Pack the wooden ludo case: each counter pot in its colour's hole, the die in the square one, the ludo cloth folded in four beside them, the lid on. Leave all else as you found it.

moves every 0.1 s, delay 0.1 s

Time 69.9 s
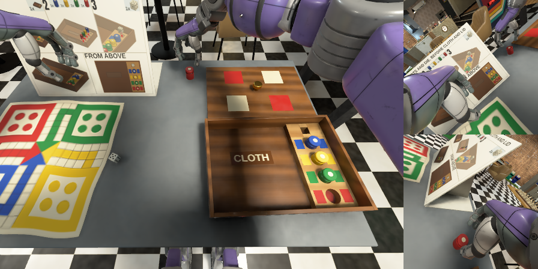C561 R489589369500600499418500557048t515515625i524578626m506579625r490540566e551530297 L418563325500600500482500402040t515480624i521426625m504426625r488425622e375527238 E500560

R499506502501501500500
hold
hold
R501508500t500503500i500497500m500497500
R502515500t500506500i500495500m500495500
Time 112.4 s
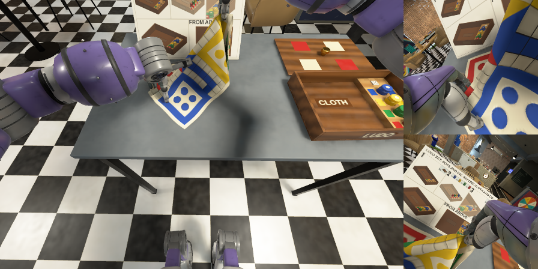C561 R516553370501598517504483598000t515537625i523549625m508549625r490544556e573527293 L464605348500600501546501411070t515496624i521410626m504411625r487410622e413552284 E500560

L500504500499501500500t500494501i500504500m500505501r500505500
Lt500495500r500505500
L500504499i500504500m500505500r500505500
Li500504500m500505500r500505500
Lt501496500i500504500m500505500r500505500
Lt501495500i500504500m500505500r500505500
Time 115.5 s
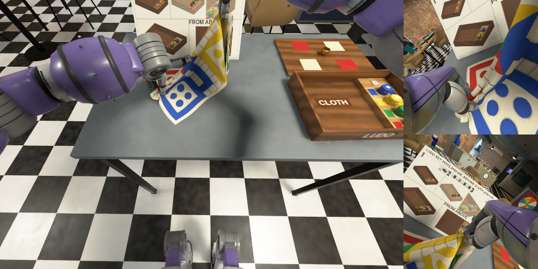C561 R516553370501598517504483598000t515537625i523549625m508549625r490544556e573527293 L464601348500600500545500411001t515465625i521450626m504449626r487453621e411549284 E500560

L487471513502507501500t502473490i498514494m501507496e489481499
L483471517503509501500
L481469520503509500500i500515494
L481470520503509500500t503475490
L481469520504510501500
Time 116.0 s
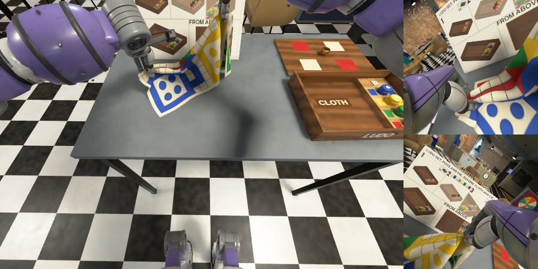C561 R516553370501598517504483598000t515537625i523549625m508549625r490544556e573527293 L457587356499600504534504406000t514463625i519449626m505449626r487453621e406542282 E500560

L480470520504510501500
L481471519503510500500
L480470520503510500500e492484496
L480470520504510501500
L480470520504509501500
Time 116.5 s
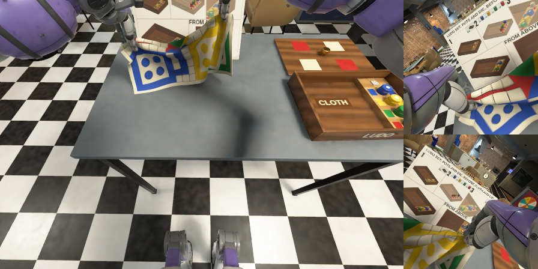C561 R516553370501598517504483598000t515537625i523549625m508549625r490544556e573527293 L447571367500600510516510402000t515463625i519450625m505449626r487453621e402535280 E500560

L480470520504509501500
L481471519504509500500
L483474517503509500500
L487480513502507501500
L493488508
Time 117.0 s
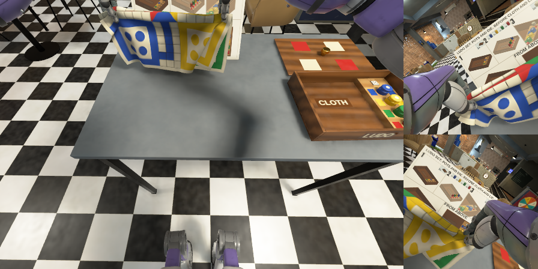C561 R516553370501598517504483598000t515537625i523549625m508549625r490544556e573527293 L437556377501599516499516401000t515463625i519450625m505449626r487453621e401529281 E500560

L496496503501501500500
hold
L498501499
hold
hold
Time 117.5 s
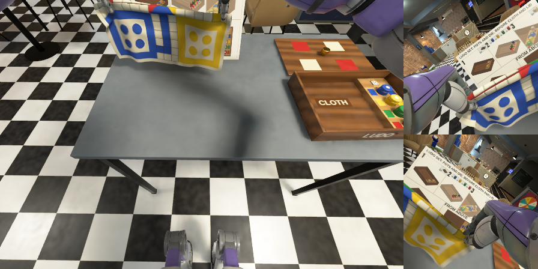C561 R515553370500598517504483598000t515537625i523549625m508549625r490544556e573527293 L436552379501598518495518402000t515463625i519450625m505449626r487453621e402528281 E500560

hold
hold
hold
hold
hold
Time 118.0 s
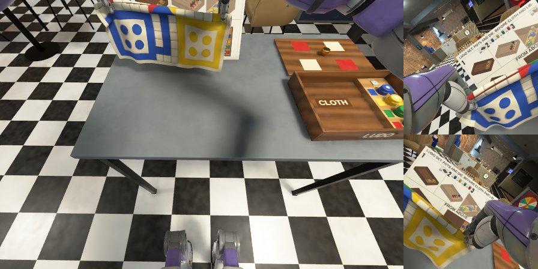C561 R515553370500598517504483598000t515537625i523549625m508549625r490544556e573527293 L436552379501598518495518402000t515463625i519450625m505449626r487453621e402528281 E500560

hold
hold
hold
hold
hold
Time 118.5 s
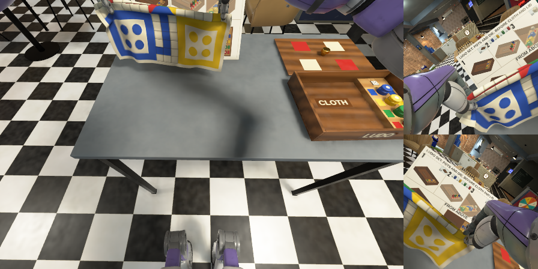C561 R515553370500598517504483598000t515537625i523549625m508549625r490544556e573527293 L436552379501598518495518402000t515463625i519450625m505449626r487453621e402528281 E500560

hold
hold
hold
hold
hold
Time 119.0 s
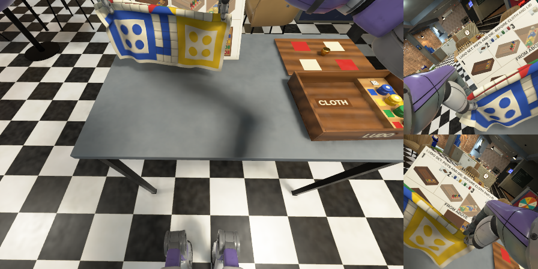C561 R515553370500598517504483598000t515537625i523549625m508549625r490544556e573527293 L436552379501598518495518402000t515463625i519450625m505449626r487453621e402528281 E500560

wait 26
R501508492 L498509491
R501516483502500500500 L498517483501499500500
R501523476 L497523476502499500500
R501525473502501499500 L498525472503500500500e477511476
R501527471503501499500 L498527470503500500500e477509474
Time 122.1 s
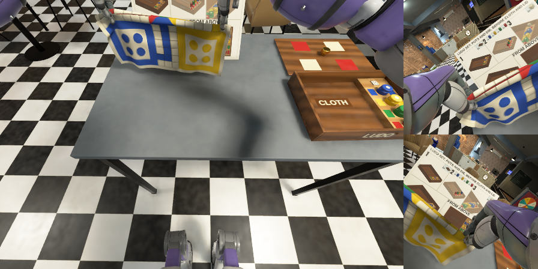C561 R515559363500598520504480598000t516537625i523549625m508549625r490544556e578533290 L435559372501598520495520402000t515463625i519450625m505449626r487453621e394533274 E500560

R501528469504500499500 L497528468503500500500
R501527467504500499500 L497528467504500499500
R500526467504501500500e512515491 L497527466505499499500
R500527467505501500500e510515491 L497528465505499500500
R501527467505500499500e510517490 L498528466504500500500
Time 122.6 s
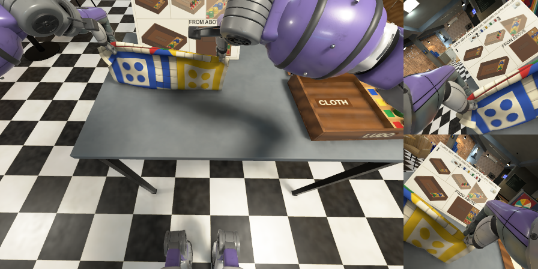C561 R514573347500596528505472596000t516537625i523549625m508549625r490544556e585542285 L434573356501596528496528404000t515463625i519450625m505449626r487453621e384537259 E500560

R501529467505500499500e508519490 L498529466504500499500
R501528468505501499500e505519491 L498528467505500499500
R500528468505501499500e503519492 L498528467505500500500
R500528469504500499500 L498528468505500500500
R501527470504500500500 L498527469505500499500
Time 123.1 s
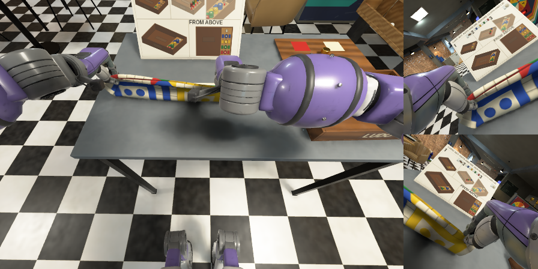C561 R513587330501593537504463593000t516537625i523549625m508549625r490544556e588552280 L434587339501593537495537407000t515463625i519450625m505449626r487453621e378540245 E500560

R501525472505500500500 L498525471505500499500
R501524473505500499500 L498524472504500500500
R500522476504501499500 L498522475504499500500
R500520478504501499500e496515494 L498520478504499499500
R501517482503500499500 L498516482503500499500
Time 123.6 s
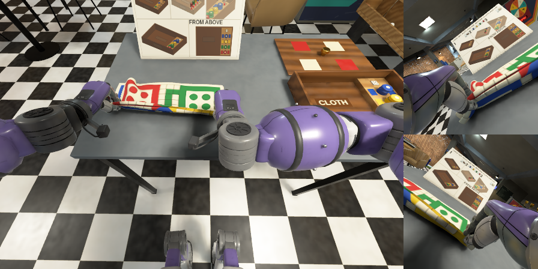C561 R513599317501589545504455589000t516537625i523549625m508549625r490544556e587562276 L433599325502589545496545411000t515463625i519450625m505449626r487453621e376541236 E500560

R501511489502500500500 L499510488502500500500
hold
hold
hold
hold
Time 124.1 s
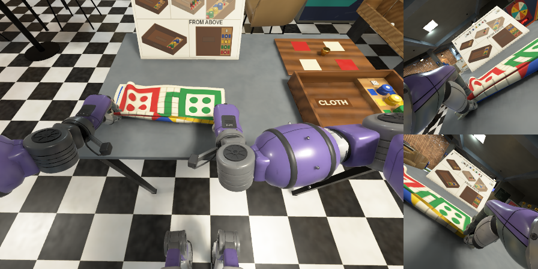C561 R513603313501588547504453588000t516537625i523549625m508549625r490544556e586564275 L433603322502588547496547412000t515463625i519450625m505449626r487453621e375542235 E500560

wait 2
R502500500t501519493i498493497m498494496r500499501 Lt502480492i501510496m500503498r500496501
Rt500497499i502513502m499512501r500498504 L499499499t500501499i502488502m499486501r499482503
Rt499473501i503532503m499534502r500498507 Lt499526500i501464502m499468501r498465502
Rt499463500i500539500m500537500r500500507 Lt499535499i500460501m500466500r500461499
Rt500468500i499527499m499526499r500499506 Lt500531499i499471498r502474498
R500501500t500473498i498515497m499514498r500499504 L501501499t500527498i500485496m500486498r502487498
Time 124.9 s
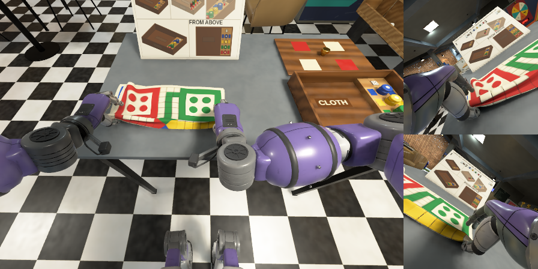C561 R513602313501588548504452588048t516520625i525583627m507584627r490542563e587564275 L432601322502588548496548412048t515480625i521417629m504417626r486415623e375541235 E500560

R500493500499500499500t499473497 L501492498t500526498
R499484500t499473496 L503482498499501499500t500526498
R496478505499496499500t499480497e500487507 L507477499499505500500t500518497
R492477511498492498500t500501501e503480510 L512478498498509502500t500498500
R490485516497488497500t500509502e506478508 L514486498497514504500t500491502
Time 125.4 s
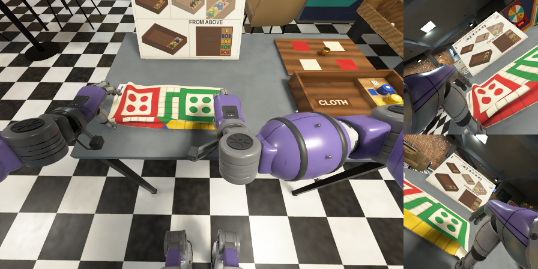C561 R511593315500589546498454589088t515490622i524592625m506593625r490541566e587558278 L435593321504589545489545411088t515510622i521407625m504407625r488407622e374537233 E500560

R489492519496485496500t500511502 L515492499496517504500t500490502
R487496522496483496500 L517495499496519504500
R486498523496482496500 L519497498495519505500t500497500
R486498523495482496500 L519498498495519505500
R486497524495482496500e502478506 L519498498495519505500
